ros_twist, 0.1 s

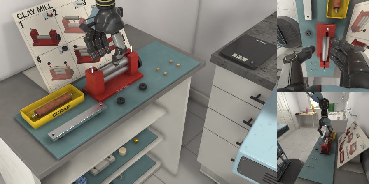R 692 37 159, 0 0 -100, 99 -17 0, 48, tips 0 -37 176, 30 35 178, 0 34 178, -30 35 178. Camera 101 723 736, 43 -64 -63, -82 -57 1

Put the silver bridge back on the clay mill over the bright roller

twist: {linear: {x: -0.044, y: 0.261, z: 0.003}, angular: {x: 0.00, y: 0.00, z: 0.00}}
gripper: {position: 0.048}
thumb: {thumb_x: 0.000, thumb_y: 0.000, thumb_z: 0.000}
index: {index_x: 0.000, index_y: 0.000, index_z: 0.000}
middle: {middle_x: 0.000, middle_y: 0.000, middle_z: 0.000}
ring: {ring_x: 0.000, ring_y: 0.000, ring_z: 0.000}
